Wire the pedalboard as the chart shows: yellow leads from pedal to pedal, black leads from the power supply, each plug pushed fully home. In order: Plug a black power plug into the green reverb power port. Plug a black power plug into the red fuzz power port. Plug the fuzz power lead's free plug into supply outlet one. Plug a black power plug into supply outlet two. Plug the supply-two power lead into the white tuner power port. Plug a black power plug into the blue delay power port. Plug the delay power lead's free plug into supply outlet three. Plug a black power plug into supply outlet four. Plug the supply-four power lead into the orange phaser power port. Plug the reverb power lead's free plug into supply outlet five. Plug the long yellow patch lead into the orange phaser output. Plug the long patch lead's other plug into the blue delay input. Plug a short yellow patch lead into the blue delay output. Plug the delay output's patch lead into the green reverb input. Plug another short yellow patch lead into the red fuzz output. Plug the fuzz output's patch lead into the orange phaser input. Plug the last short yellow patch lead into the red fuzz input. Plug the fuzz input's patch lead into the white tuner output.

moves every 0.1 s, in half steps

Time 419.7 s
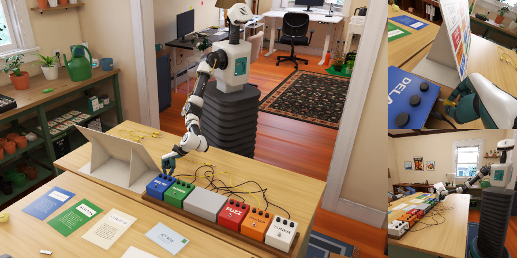C528 R467750593489595470415507553001t515534624i516556625m506544571r490540563l479539557e498704675

Rm500500497r500500497
Rm500500497l500500498
Ri506468482m500500497r500500497l500500498
hold
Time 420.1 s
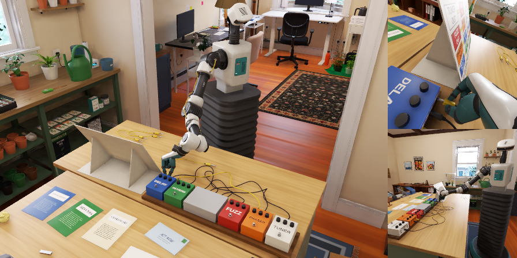C528 R467750593489595470415507553001t515534624i516556626m506544567r490540559l479539554e498704675

Rm500500497r500501497l500501498
R502500501
R501500498m500500497
R499500496m500501498r499501499l500501499
R498500493
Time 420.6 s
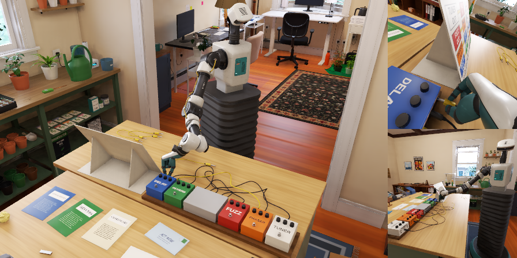C528 R466750593489595470415507553001t514534624i516556625m506544564r490541557l479540552e498703675

R498500491
R497500491m500500499r500501499l500501499
R495500488
R495500488
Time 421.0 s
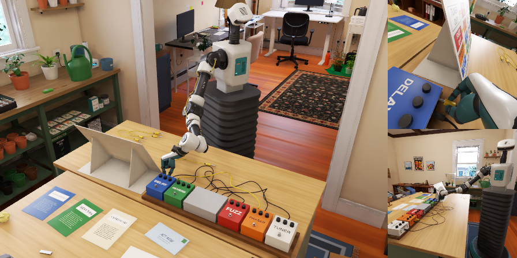C528 R466750592489595470415507553001t514534624i516556625m506545563r490542556l478542551e499702673

R495500488
R495500488
R495500488
R494500486t507532485i507468483r500501500
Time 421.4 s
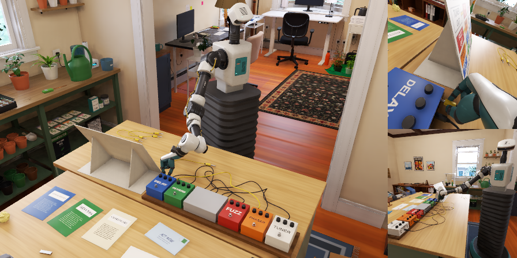C528 R465750591489595471415507553001t513534624i516556626m506545563r490542556l478542551e500701672

R494500486
hold
hold
R497502491
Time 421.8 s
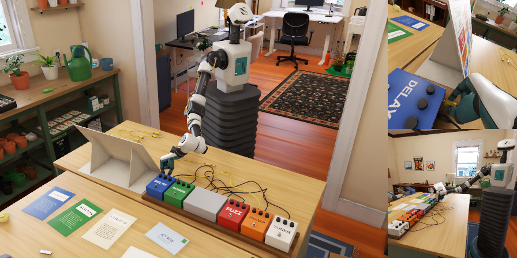C528 R465750590489595471415507553001t512535624i516556626m506545563r490543556l478542551e501701671

hold
hold
R497502491t509532484i507467482
hold
R495502488
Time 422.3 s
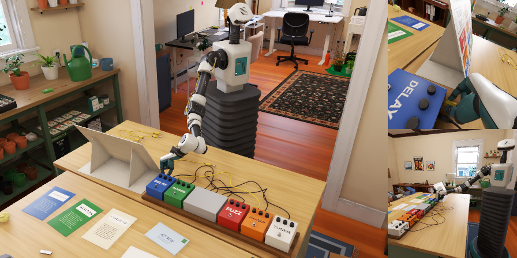C528 R465750590489595471415507553001t513535624i516557626m506545563r490543556l478542551e502700670

hold
R495500488
R495500488
R495500488
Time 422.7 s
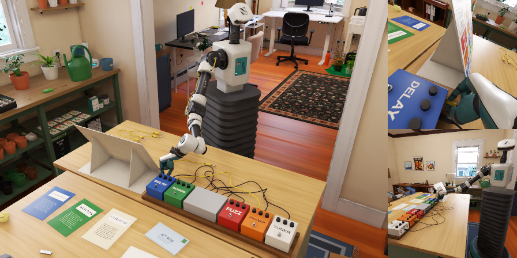C528 R464750589489595471415507553001t513535623i516557626m506545563r490543556l478542551e502699669

R497502489
R497500489
R497500491
hold
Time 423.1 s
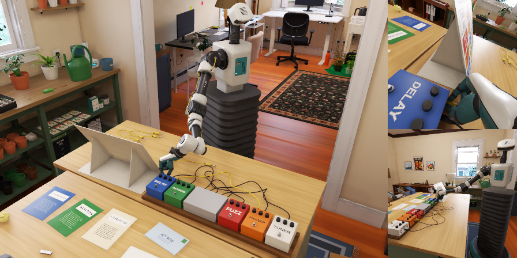C528 R464750588489595471415507553001t513535623i516557626m506545563r490543556l478542551e503699668

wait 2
R498502493t509526489i505473487
R499502496t509519493i504480491
R501502498t508515495i503484494
R502502501t507511497i502488496
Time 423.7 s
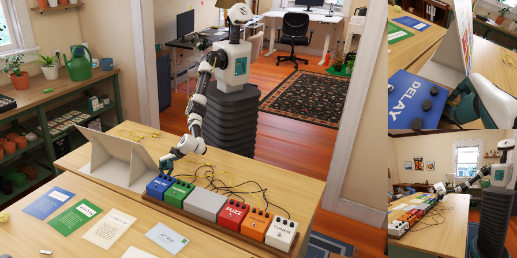C528 R464750588489595470415507553001t514535624i516557626m506545563r490543556l478542551e502699669

R503502503t507509498i502490497
R505502506t505508498i501491497
R504502507t504507498i501492497
R506502508t502506499i501493498m500500501r500500501l500499501
